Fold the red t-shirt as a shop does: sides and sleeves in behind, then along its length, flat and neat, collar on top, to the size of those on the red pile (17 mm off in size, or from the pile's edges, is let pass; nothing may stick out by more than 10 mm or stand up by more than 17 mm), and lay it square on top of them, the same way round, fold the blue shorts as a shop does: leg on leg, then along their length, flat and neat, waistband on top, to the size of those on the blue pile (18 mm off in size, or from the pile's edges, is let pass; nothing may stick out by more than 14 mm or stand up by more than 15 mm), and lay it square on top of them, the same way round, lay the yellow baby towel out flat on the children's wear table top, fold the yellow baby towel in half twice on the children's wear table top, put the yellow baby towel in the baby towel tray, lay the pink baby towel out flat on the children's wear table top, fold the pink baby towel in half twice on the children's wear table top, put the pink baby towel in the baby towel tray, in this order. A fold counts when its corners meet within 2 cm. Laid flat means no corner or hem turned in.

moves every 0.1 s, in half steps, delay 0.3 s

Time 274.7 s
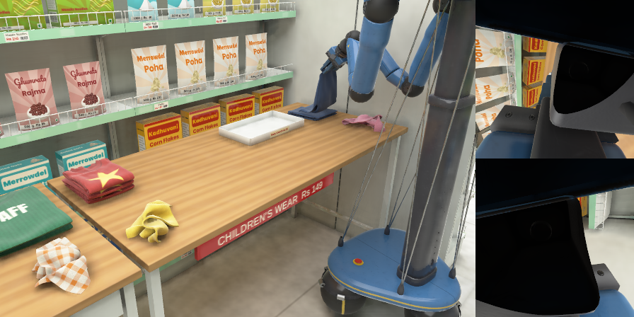C523 R624594763448573545450431552004e696601689 L607593747457572554551569448011e625595650

hold
hold
hold
hold
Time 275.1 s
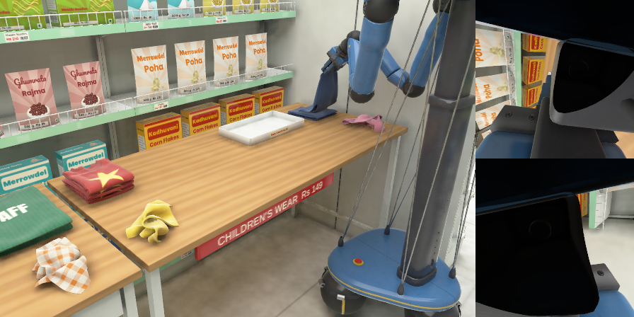C523 R624594763448573545450431552004e697601689 L607593746457572554551569448011e625596649

hold
R501504498e503508497 L500504500e501506498
R501518498e503520497 L500516500e501520498
R500534500e503534497 L501532498e501534498
R500546500500500500500e506542496 L500546500501500503500e500542494
R500546500e506542496 L500546500e500542494
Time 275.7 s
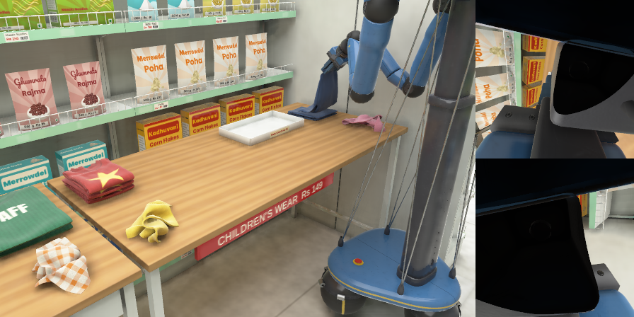C523 R624596762448572545450431552004e697603688 L607595746457572554551569448011e625597649

R500540500e503540499 L500540500500500500500e501540498
R500536500e500540500 L500536500e499538502
R500536500e500540500 L500536500e499540502
R500530500e497538503 L500530500e501538504
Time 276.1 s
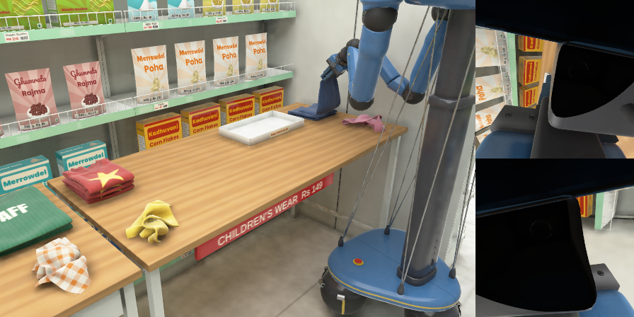C523 R624605762448572545450431552004e698612688 L607604746456572554550570448011e625607648

R500514500e496526505 L500514500e500526506
hold
R501498498500500500500
R501500498
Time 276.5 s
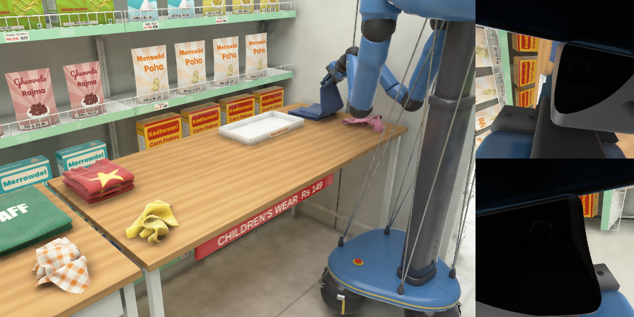C523 R624613763448572546450431552004e697619689 L607611746456572554550569448011e626614649

hold
hold
R497502501 L497502501
R492504506498500499500 L492504504499500497500
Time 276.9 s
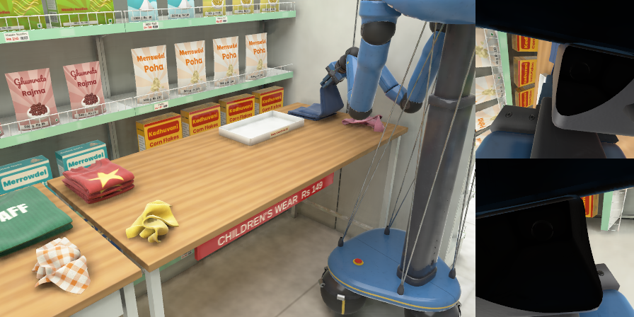C523 R624612762448572546450431552004e697619689 L607611746456572554550569448011e626614649

R487506508497500497500 L487506508497500497500
R484506509497500497500 L482508509497500497500
R484506509495500496500 L482508509497500497500
R484508509495500496500 L484508509497502497500
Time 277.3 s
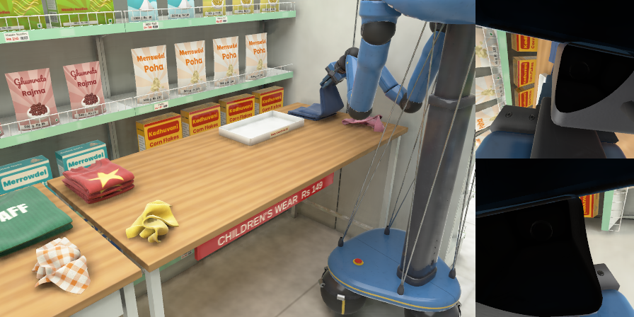C523 R622613763449573545449432553004e695619690 L605612747457573553551568447011e625614650

R484508511495500496500 L484508511497502495500
R484510511495500496500 L482510511496500494500
R483512513496500494500 L481512513495500496500
R483514513496500494500 L483514513495500496500
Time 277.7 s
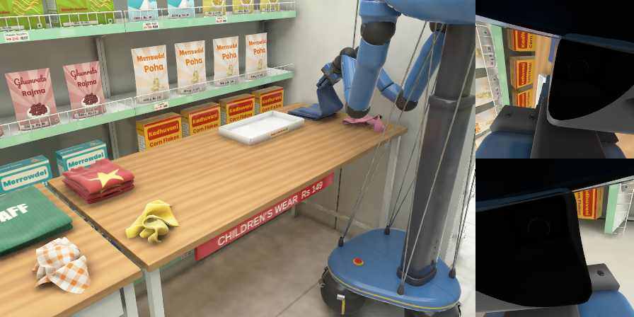C523 R619615766450576542447435555004e692617694 L602614749459575551552565445011e623613652

R483514513495500496500 L482516515496500494500
R483516513494500494500 L482516515494500494500
R482516515494500494500 L482518515494500494500
R482518515494500494500 L482520515494500494500
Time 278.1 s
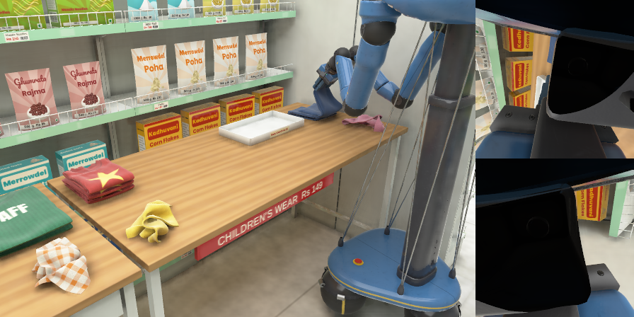C523 R615618769453579539445439557004e688616697 L598617752462579548555561443011e621611655

R482520515494500494500 L482522515494500494500
R482524515494500494500 L480522514494500494500
R482524515494500494500 L482524515494500494500
R484522516492500493500 L482524515494500494500
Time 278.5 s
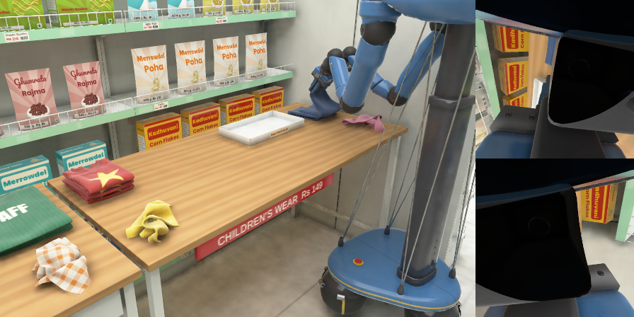C523 R611622772457583535442445560004e684613701 L594622756466583544558555440011e618609659

R484522516492500493500 L484522516494500494500
R484524516494500494500 L484524516494500494500
R485524514494500494500 L484524516494500494500
R486522516494500494500 L484524516494500494500
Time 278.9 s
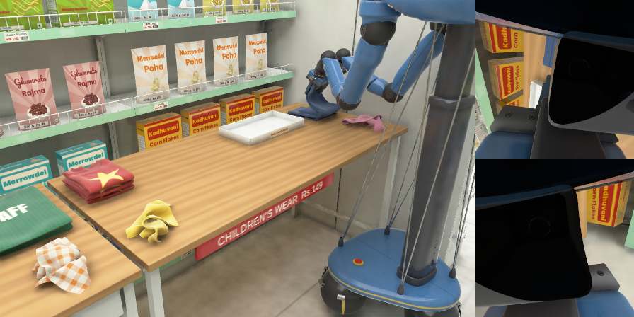C523 R607628776462588530439452563004e679610706 L589628760471587539561548437011e615606663

R486520516494500494500 L484522516494500494500
R486520516494500494500 L485522514494500494500
R484522516494500494500 L486520516494500494500
R485522514494502494500 L485520514494500494500
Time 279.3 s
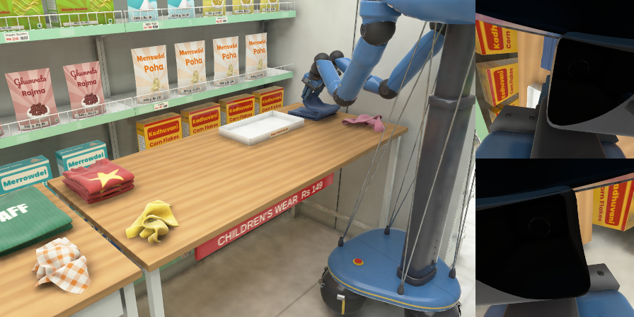C523 R604633779466590526437458565004e675606710 L586633763475590535563543435011e612602668

R487520513494500494500 L485520514494500494500
R487518513494500494500 L487520515496500494500
R487518513496500494500 L487520513495500496500
R488518511495500496500 L488518511495500496500
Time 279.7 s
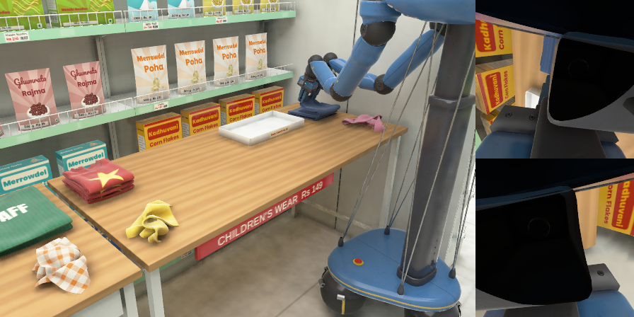C523 R600638783471593521435464567004e671601715 L583638767480593530565536433011e609598673

R490516511495500496500 L488516511496500494500
R490514511495500496500 L490514511496500494500
R490514509496500494500 L490514511495500496500
R490512509497500497500 L493514508497500497500
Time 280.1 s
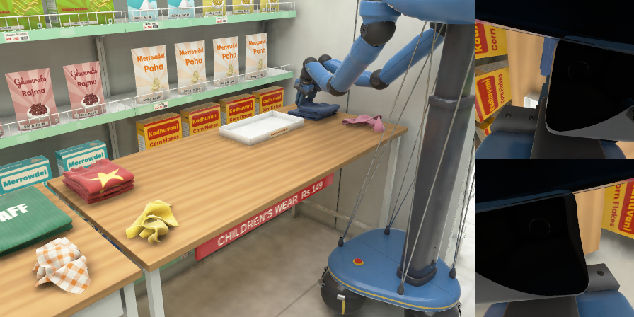C523 R597643786474595517434470569004e667596719 L580642770483595526566530431011e607593677

R491512508497500497500 L493512508497500497500
R494510506497500497500 L491512508
R496506505 L494508504499500497500
hold
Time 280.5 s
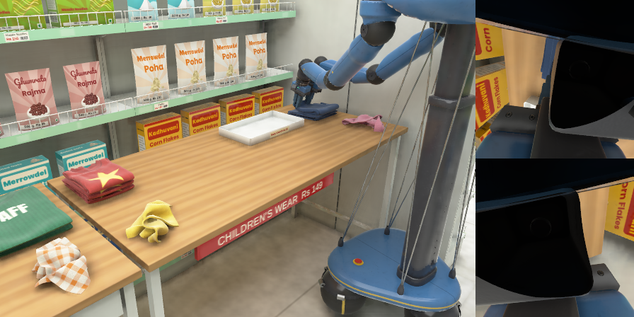C523 R595646788477596514433474569004e663591722 L578646772487596523567526430011e604588681

hold
hold
R497502501 L497502501
R496506505 L497506503501500503500
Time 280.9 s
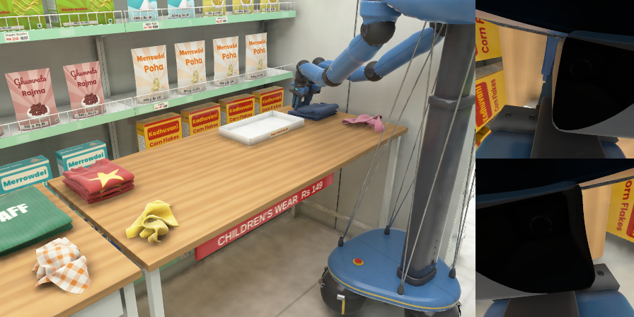C523 R594648789478597513433475570004e663590723 L577647773488597522567524430011e604586683

R496508505 L496508505
R496508505 L496510505
R494508504502500501500 L494508506
R496508505501500503514 L494506504501500503504
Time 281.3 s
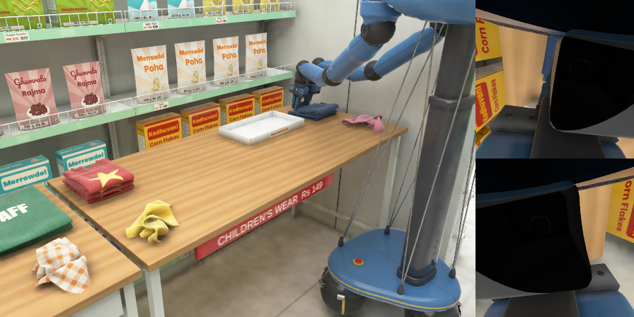C523 R594648790478597513433475570004e662588724 L576648773487597522567525430011e604585683

R496506505501500503504 L494504504
R494504506502500501509 L494504504502500501514
R494504506502500501500 L494504504502500501503
R494504504502502501513 L497506503501500503500
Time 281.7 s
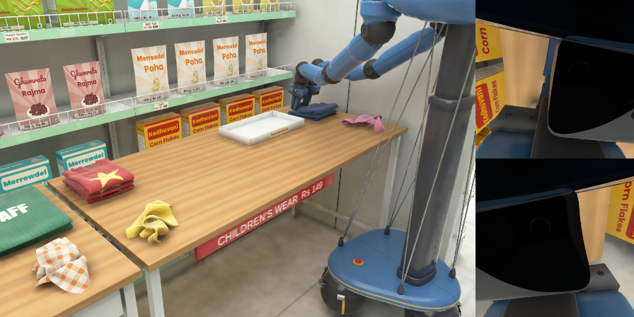C523 R593650790477596514433474570004e661587725 L575649774486596523567526430011e603583684

R496502505 L497504503501500503496
R497504503501500503509 L497504503501500503504
R497504503 L496504505
R499506502 L496502505502500501500
